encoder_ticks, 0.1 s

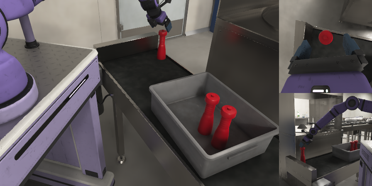R joints -76 72 0 59 -22 14 29, 474 804 203, 24 54 -81, 91 -41 0, 94. Camera 698 -404 654, -22 77 -60, 96 28 0
1185,2866,2042,2718,1798,2213,2382,94

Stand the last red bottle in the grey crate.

1192,2929,2057,2628,1799,2240,2367,94
